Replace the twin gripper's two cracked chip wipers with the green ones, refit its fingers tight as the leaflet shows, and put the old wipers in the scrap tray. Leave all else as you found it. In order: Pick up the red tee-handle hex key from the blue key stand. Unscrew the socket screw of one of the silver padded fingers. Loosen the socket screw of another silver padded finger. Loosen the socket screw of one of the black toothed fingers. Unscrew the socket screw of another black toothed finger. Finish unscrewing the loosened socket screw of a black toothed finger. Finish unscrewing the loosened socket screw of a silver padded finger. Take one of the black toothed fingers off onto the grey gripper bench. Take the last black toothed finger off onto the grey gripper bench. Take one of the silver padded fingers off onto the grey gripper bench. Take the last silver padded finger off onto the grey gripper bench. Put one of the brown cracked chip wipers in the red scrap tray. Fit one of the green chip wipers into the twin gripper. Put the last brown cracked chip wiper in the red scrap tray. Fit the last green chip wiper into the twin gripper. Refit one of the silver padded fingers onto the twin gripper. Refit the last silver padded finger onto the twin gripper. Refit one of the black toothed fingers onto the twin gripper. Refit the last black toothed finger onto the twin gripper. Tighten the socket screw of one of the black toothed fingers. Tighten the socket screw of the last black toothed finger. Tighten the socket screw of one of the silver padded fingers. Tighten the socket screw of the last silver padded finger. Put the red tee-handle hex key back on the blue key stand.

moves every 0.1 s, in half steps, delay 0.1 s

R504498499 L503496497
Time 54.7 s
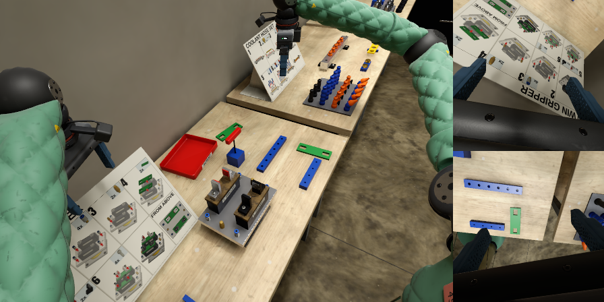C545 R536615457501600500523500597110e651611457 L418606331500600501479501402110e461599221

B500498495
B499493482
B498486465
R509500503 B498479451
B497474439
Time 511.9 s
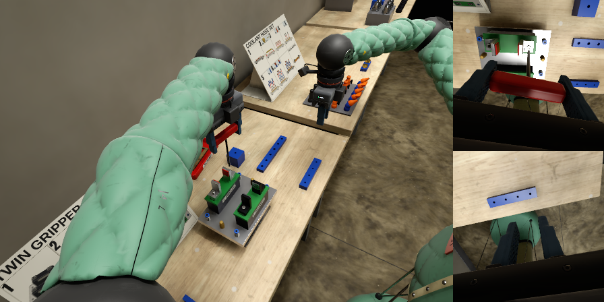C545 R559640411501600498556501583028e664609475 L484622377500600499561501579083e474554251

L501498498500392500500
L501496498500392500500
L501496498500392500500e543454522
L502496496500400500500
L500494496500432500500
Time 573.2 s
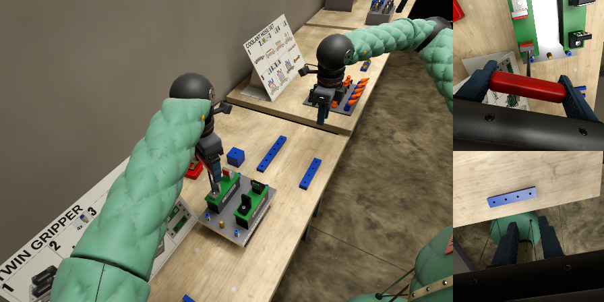C545 R559640411501600498556501583028e664609475 L472629359498600500547501412083e459582233

L503500495500606500500e486536511
L502500496500608500500
L502500496498604499500e487534514
L502500496498606499500
L502500496498606499500e489532515
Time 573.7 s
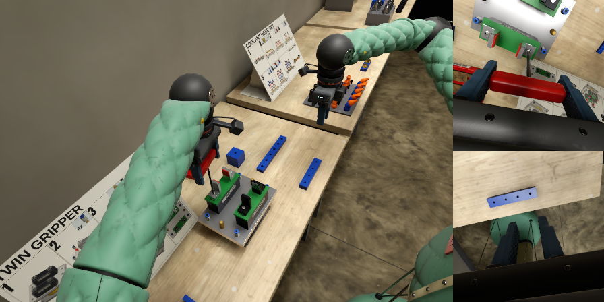C545 R559640411501600498556501583028e664609475 L473629359499600501455501411083e456589234

L502500496498600499500
L502498496
L502492496500510500500
L501474498500478500500
L498458499500460500500e507474512
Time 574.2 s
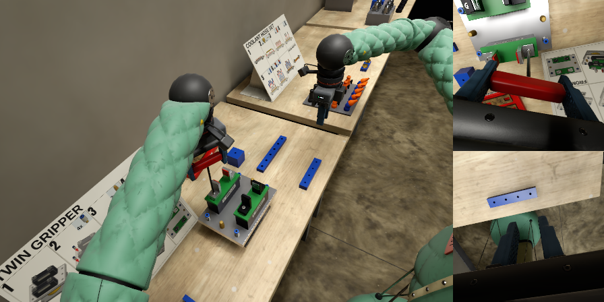C545 R559640411501600498556501583028e664609475 L473628359500600501418500443083e454594235

L500466500500430500500e510468511
L501484498500402500500e510470507
L501496498500390500500e509474504
L499496497503386499500
L499496497503386499500e511474501
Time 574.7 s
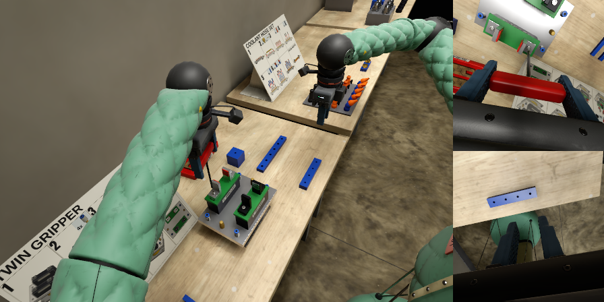C545 R559640411501600498556501583028e664609475 L472623359499600500481500402083e457586235

L500498496502388501500
L502496496502388501500e514468504
L502496496502386501500
L502496496500386500500e514468504
L500498496501386498500
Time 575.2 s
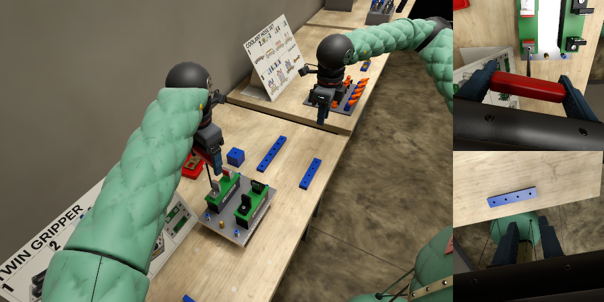C545 R559640411501600498556501583028e664609475 L472623359498600500574501433083e461577233

L499496497502388501500e517466506
L499496497502386501500
L504494497500386500500e520462509
L502496496500386500500
L501496498502386501500e522462510
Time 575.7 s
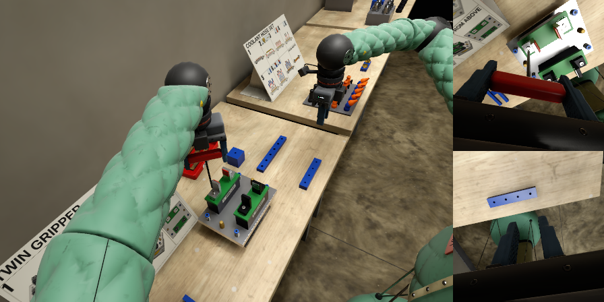C545 R559640411501600498556501583028e664609475 L472623359499600499596501529083e466567232

L501496498502384501500
L502494496502386501500e527458513
L503496495500388500500
L502496496500384500500e530456516
L500498496500384500500
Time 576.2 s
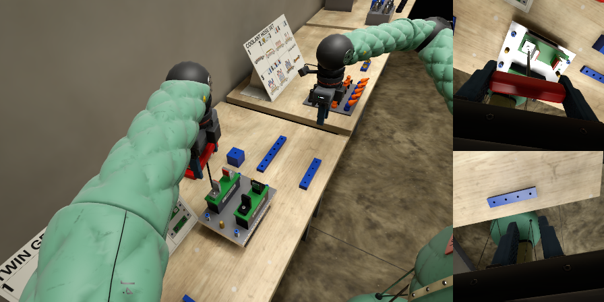C545 R559640411501600498556501583028e664609475 L472623359500600499523501597083e474555232

L500498496502388501500e535454521
L502498496502388501500
L502496496502386501500
L504496497500394500500e539454529
L502498496500430500500
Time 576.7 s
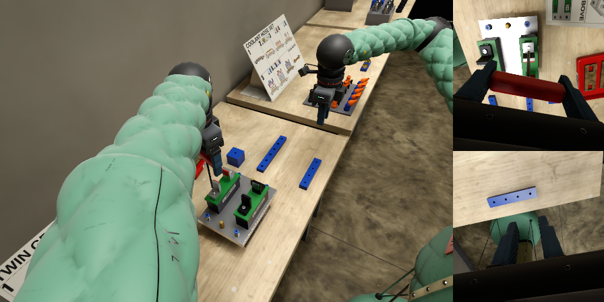C545 R559640411501600498556501583028e664609475 L472623358500600500428500570083e484542235

hold
L499498497
L499496497501500498500
hold
hold
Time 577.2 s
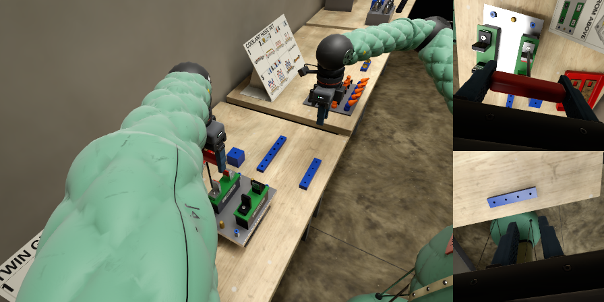C545 R559640411501600498556501583028e663608475 L472623358501600500415501553083e488538236

L502508496502490501500
L500518496502480501500
L500518496500476500500
L500514496500478500500
L502508496500486500500
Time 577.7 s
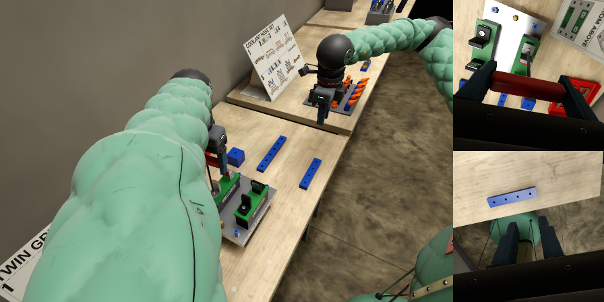C545 R559640411501600498556501583028e664608475 L472626358500600500409500541083e489537237

L503506495
L503506495
L500506496
hold
L502502496
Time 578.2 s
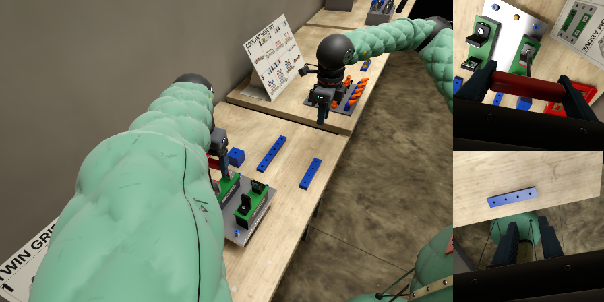C545 R559640411501600498556501583028e664608475 L472628358500600501407500537083e489537237

hold
hold
L502500496498542499500
L502500496498586499500
L499498497498606499500e446560497
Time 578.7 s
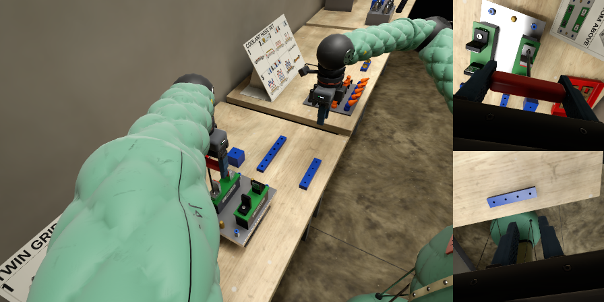C545 R559640411501600498556501583028e664608475 L473629358499600500416499554083e488538237

L499498497499608497500
L501498498499608497500e453556502
L501498498500608500500
L501498498500606500500
L502498496501606498500e461554504
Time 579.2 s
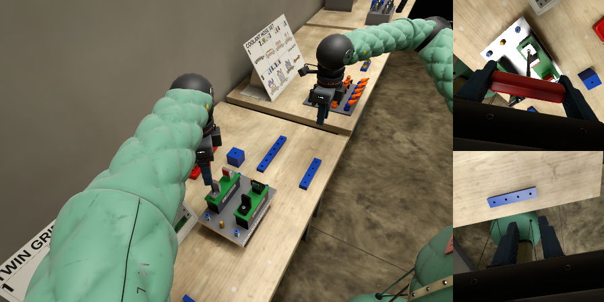C545 R559640411501600498556501583028e664608475 L472629358499600499499501600083e477551234

L501498498501604498500
L501498498501604498500
L501498498500606500500e468550507
L502498496500608500500
L502498496500608500500e473546510
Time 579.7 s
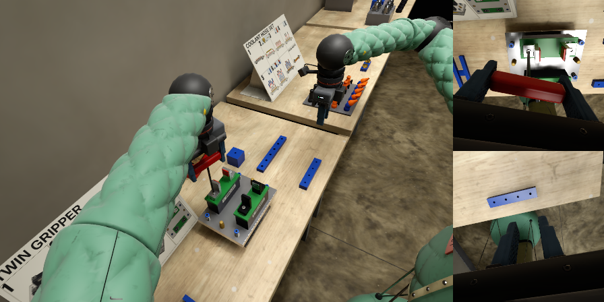C545 R559640411501600498556501583028e664609475 L472629359498600499581502559083e468563232

L499498497499606497500
L501498498499604497500e477542511
L502498496500606500500
L504498497500608500500
L502500496500606500500e481540513
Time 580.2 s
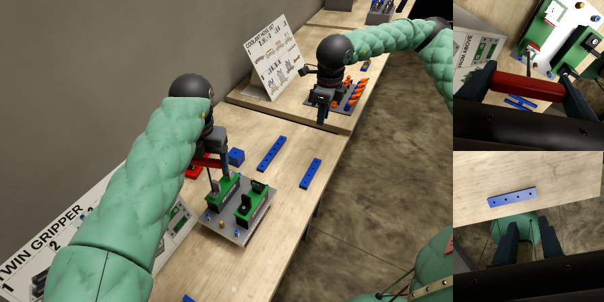C545 R559640411501600498556501583028e664609475 L472629359498600500594502466083e463573232

L501500498498604499500
L501500498500606500500e482538514
L501500498500606500500
L502498496501604498500e483536512
L502498496500608500500
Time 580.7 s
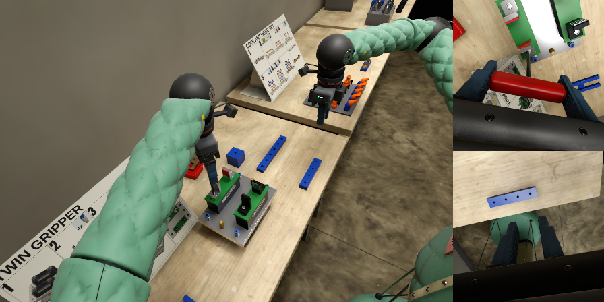C545 R559640411501600498556501583028e664609475 L472629359499600500527501404083e459582233

L502500496500608500500e485536513
L502500496500608500500
L501500498500604500500e488534512
L501498498498606499500
L501498498500598500500
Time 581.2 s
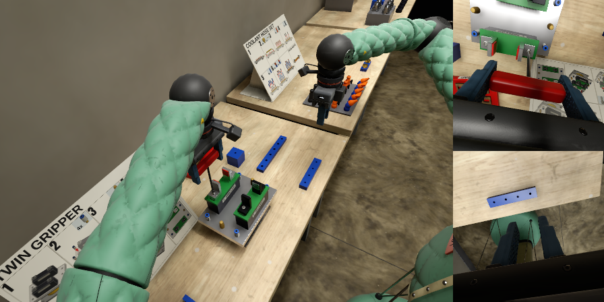C545 R559640411501600498556501583028e664609475 L473629359499600501436500424083e456590234

L501494498500556500500
L504488497500508500500e500498509
L503472499502476501500e506480507
L501456498502460501500e507476508
L501468498500430500500e508474506
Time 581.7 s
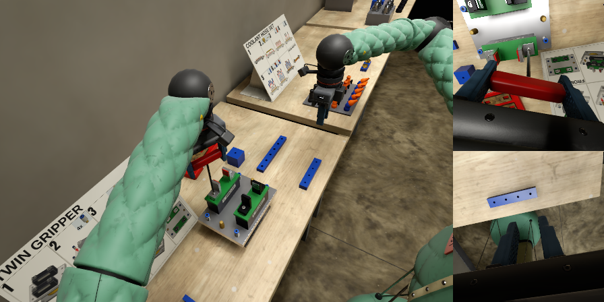C545 R559640411501600498556501583028e664609475 L473625359500600501420500440083e455591235

L499488497500404500500e509474504
L499496497502390501500e510474502
L500496496503388499500
L502496496503384499500e512472503
L499498497500386500500
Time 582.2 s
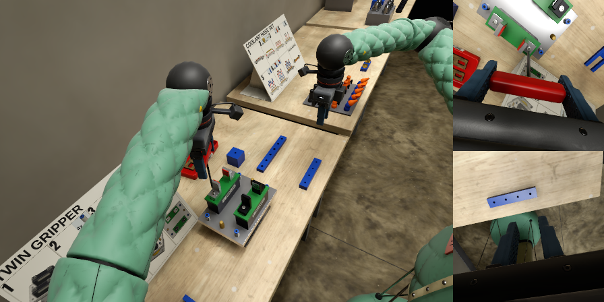C545 R559640411501600498556501583028e664609475 L472623359499600501498501400083e458583234

L501498498500388500500e513468506
L500498496502388501500
L500496496502386501500e516468503
L500498496502384501500
L501496498502384501500e518464508
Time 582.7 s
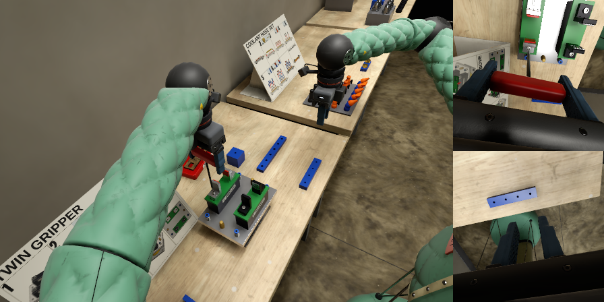C545 R559640411501600498556501583028e664609475 L472623359499600500585501447083e462574233

L504496497502388501500
L502496496502386501500e520462509
L500498496501388498500
L499496497503384499500e524460511
L500496496502384501500
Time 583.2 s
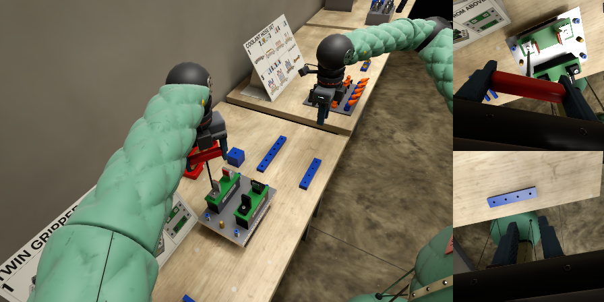C545 R559640411501600498556501583028e664609475 L472623359499600499589501546083e468563232

L500494496500388500500e528458515
L502496496500388500500
L501496498500386500500
L502498496502388501500e533456520
L500498496502386501500
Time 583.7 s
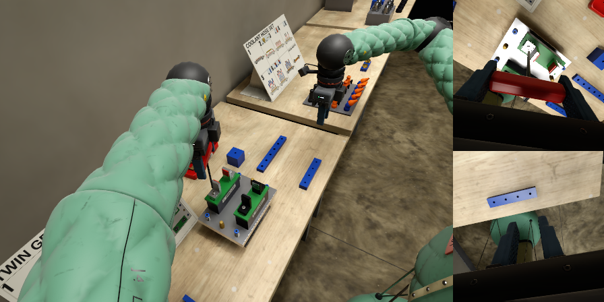C545 R559640411501600498556501583028e664609475 L472623359500600499505501600083e476551233

L503496495500388500500e539452525
L502498496500386500500
L502498496500392500500
L502498496502434501500
L500496496502476501500
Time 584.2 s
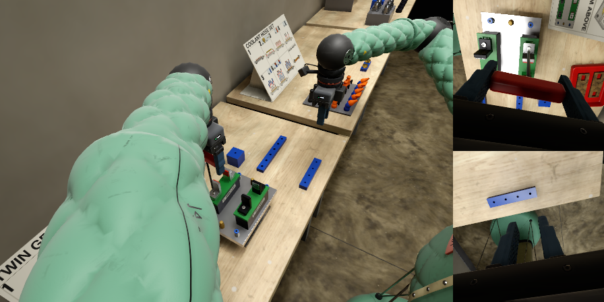C545 R559640411501600498556501583028e664609475 L473623358500600499420500560083e488538236

L500498496500496500500
hold
L501498498500498500500
L501508498500490500500e482516514
L501518498500482500500e472528513
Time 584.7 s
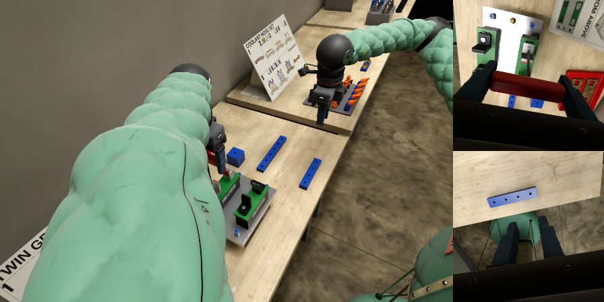C545 R559640411501600498556501583028e664609475 L472623358500600500417500555083e490536236

L501522498501476498500e478522514
L499514497501476498500e492508516
L502506496500486500500e497502516
L502502496
L501504498
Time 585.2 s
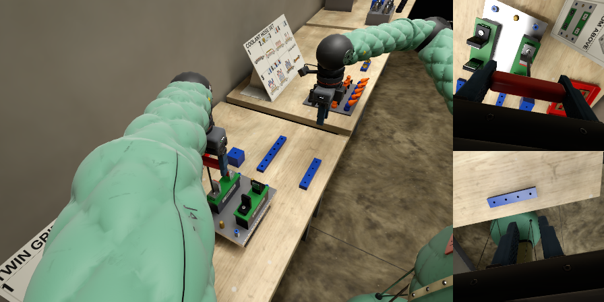C545 R559640411501600498556501583028e664609475 L472628358501600500409501541083e488538237

L499504497
hold
L502500496
hold
hold
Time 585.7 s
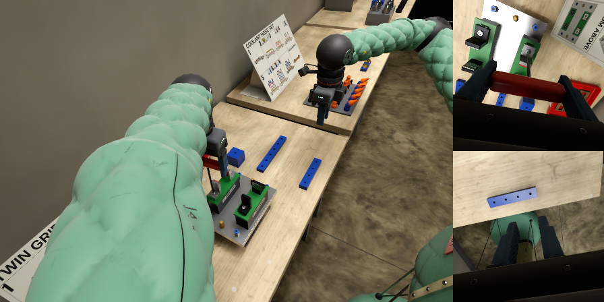C545 R559640411501600498556501583028e664609475 L472629358500600500409500541083e487539237

L501498498500542500500
L501498498500584500500
L499500497501602498500
L501500498501606498500e451558497
L500500500501606498500
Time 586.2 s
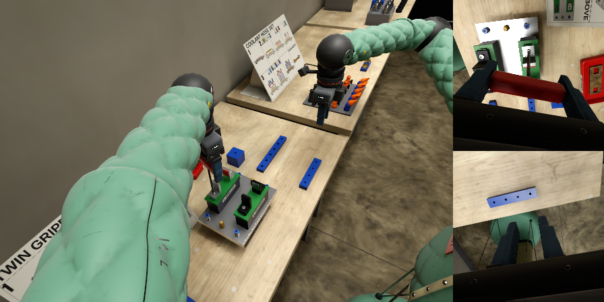C545 R559640411501600498556501583028e664609475 L472629358500600499445501584083e481546235

L500498500501608498500
L501498498503606499500e461554499
L502498496503606499500
L504498497503606499500
L504498497501604498500e469548505
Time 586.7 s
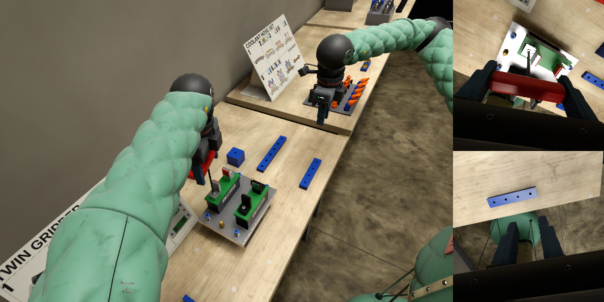C545 R559640411501600498556501583028e664609475 L472629359499600498538502593083e472558233

L502498496501606498500
L502500496501608498500
L501500498499604497500e472548509
L501500498499604497500
L501500498501604498500e479540512
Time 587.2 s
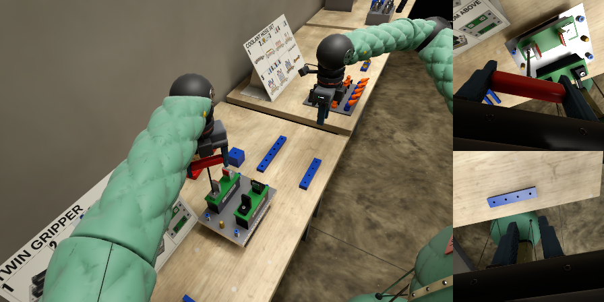C545 R559640411501600498556501583028e664609475 L472629359498600499598502521083e465569233

L501500498501604498500
L501498498500606500500
L501498498500606500500e479542512
L501498498501604498500
L502498496501596498500e484534510
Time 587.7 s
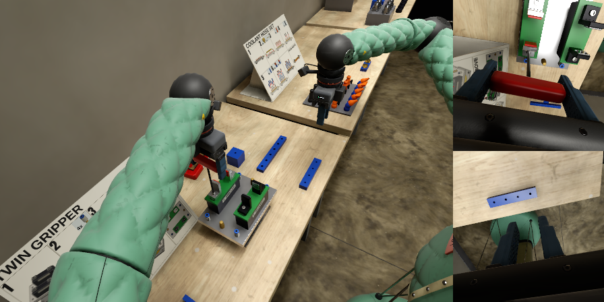C545 R559640411501600498556501583028e664609475 L472629359498600500574501432083e460578233

L501496498501554498500
L501490498502508501500
L503474499502476501500
L503458499502460501500
L501468498502432501500e514470509
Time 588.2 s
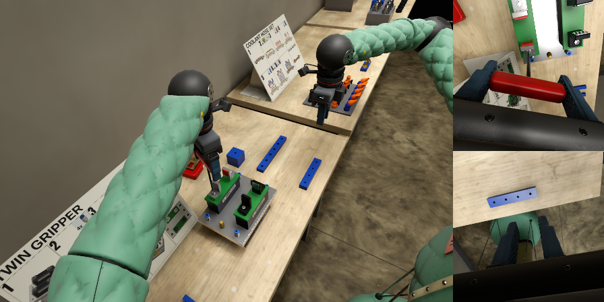C545 R559640411501600498556501583028e664609475 L472626360499600500557501418083e459580234

L499486497500406500500e514468507
L499496497500394500500e514470507
L499498497502392501500
L500496496502392501500e516468508
L502494496502388501500
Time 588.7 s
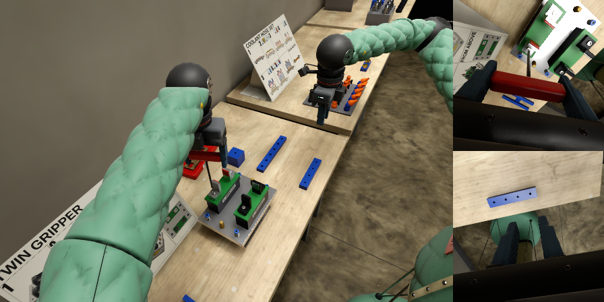C545 R559640411501600498556501583028e664609475 L472623360498600500600502491083e464571233

L502494496500388500500e522462510
L500498496500388500500
L497496496502388501500e524462511
L500496496502398501500
L500496496500434500500
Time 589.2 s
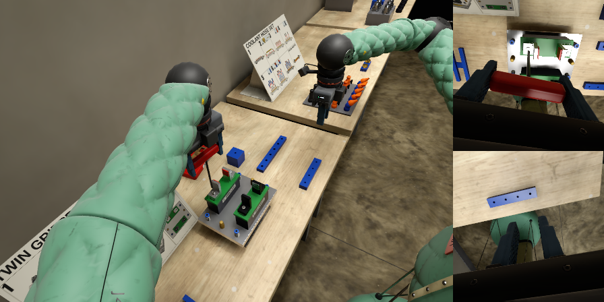C545 R559640411501600498556501583028e664609475 L471623359499600499561501579083e470561232

hold
L499498497500496500500
L502498496
hold
L502498496
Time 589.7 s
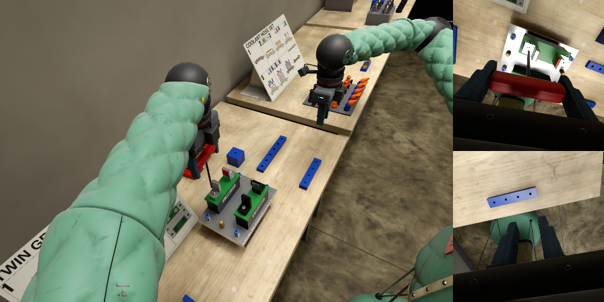C545 R559640411501600498556501583028e664609475 L471623359499600499544501590083e472558233

L500508496
L500518496
L500522496
L500516496
L502510496
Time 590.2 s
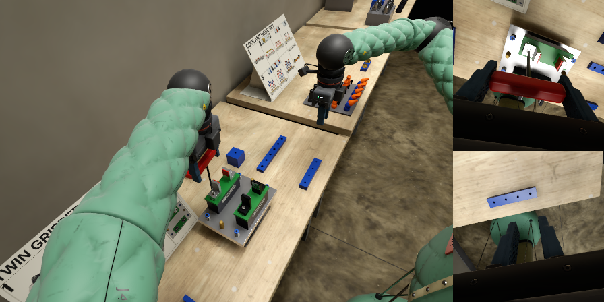C545 R559640411501600498556501583028e664609475 L471627359499600499544501590083e471559233

L502504496e497504512
L502504496e497504512
L500504496e495506511
L500504496500500500500e493506510
hold
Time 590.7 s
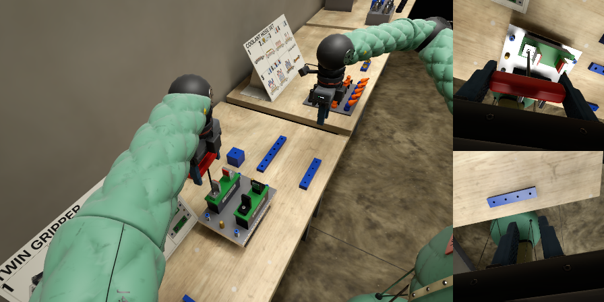C545 R559640411501600498556501583028e664609475 L472629358500600499544501590083e471559232

hold
hold
L501500498500540500500
L501500498499582502500
L501500498500600500500e474542512
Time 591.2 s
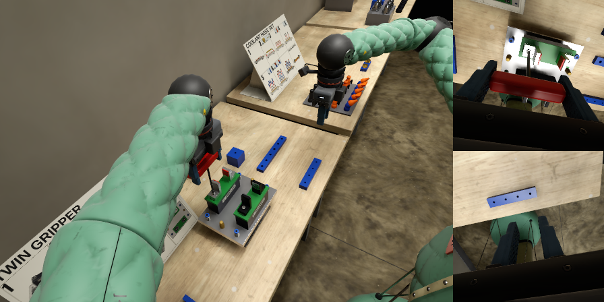C545 R559640411501600498556501583028e664608475 L472629359499600499560501580083e470561232

L502500496500600500500
L502500496500586500500
L504500497500574500500
L504500497500562500500e486526511
L504500497500558500500
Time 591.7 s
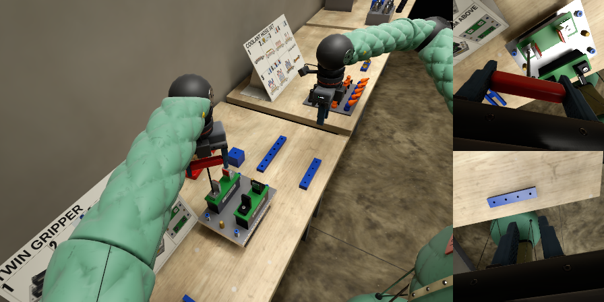C545 R559640411501600498556501583028e664609475 L472629359499600500599501517083e465569232

L502500496500556500500
L502500496500554500500
L502500496500554500500e488522512
L504498497500554500500
L504498497500556500500
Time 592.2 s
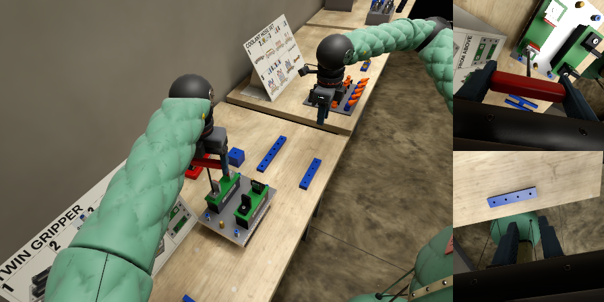C545 R559640411501600498556501583028e664609475 L472629359498600500596502471083e462574232

L504498497501552498500
L502498496501536498500
hold
L504498497500508500500
hold
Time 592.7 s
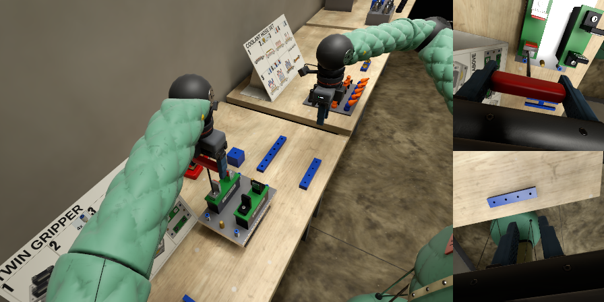C545 R559640411501600498556501583028e664609475 L472629359499600500585501447083e461577233

L504494497500504500500
L502476496501490498500e505490509
L502456496501484498500e509478509
L504452497500512500500
L504474497499550502500
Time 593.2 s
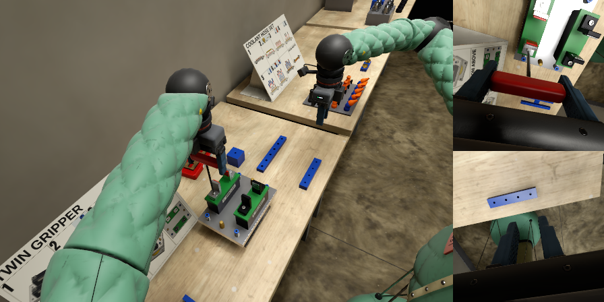C545 R559640411501600498556501583028e664609475 L472624359499600500587501451083e462575232

L499498497500572500500
L498496499500574500500e487528514
L501476507500560500500
L506452520500546500500
L514456551500540500500
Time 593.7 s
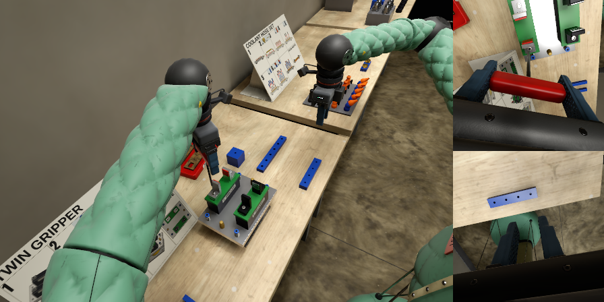C545 R559640411502600498556501583028e664609475 L472620361499600501546501411083e460578234

L522480581500538500500e501498596
L523510597500538500500e502506609
L521530596500536500500e499520606
L520544589502536501500e499530601
L521550587502538501500e500536599
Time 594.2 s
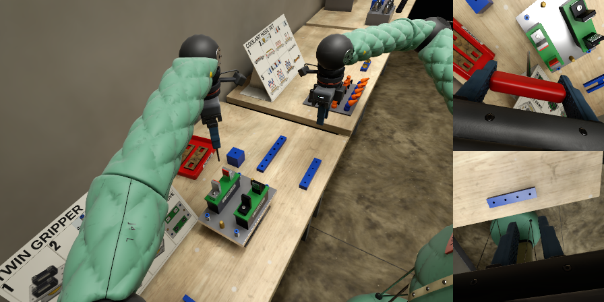C545 R559640411501600498556501583028e664609475 L478620383500600500513500401083e461578255

L523554584502538501500e502540598
L523554582502538501500e504542595
L523554584502538501500e509544595
L523554588502538501500e514546602
L520554589500538500500e519548602
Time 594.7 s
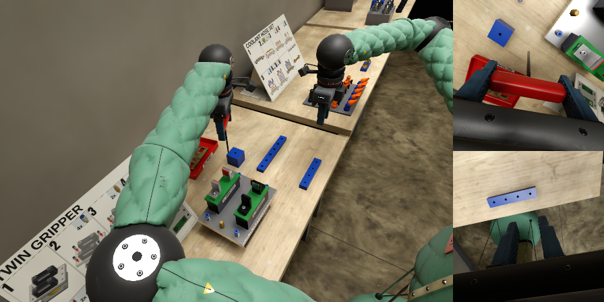C545 R559640411501600498556501583028e664608475 L483635406500600500478500402083e462586278

L519552586500538500500e522548599
L515548558502538501500e515542571
L510542527502536501500
L503524504502522501500
hold
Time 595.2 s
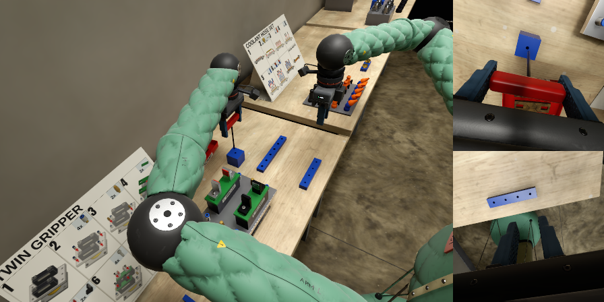C545 R559640411501600498556501583028e663608475 L487649422500600500447500415083e466595296

hold
L501496498500500500500
hold
L501498498
L503506499
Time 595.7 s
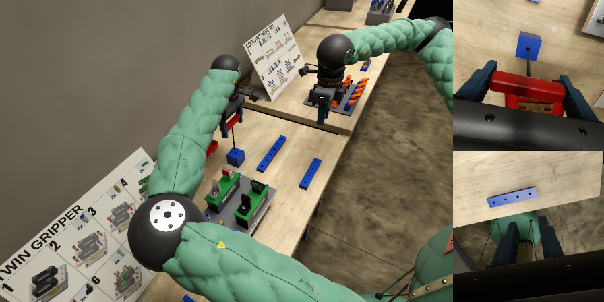C545 R559640411501600498556501583028e663608475 L487649422500600501446500416083e466596297

L503514499
L503516499
L501512498
L501508498
L501508498
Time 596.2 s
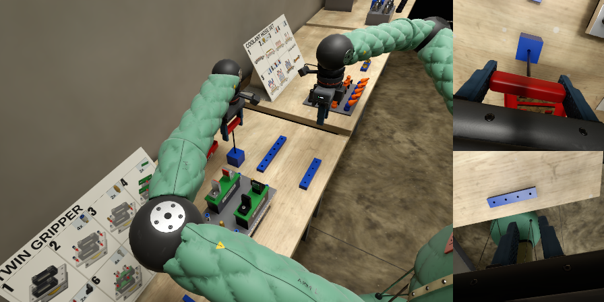C545 R559640411501600498556501583028e663608475 L488653422500600500446500416083e466598297

L501508498
L501508498
hold
hold
hold
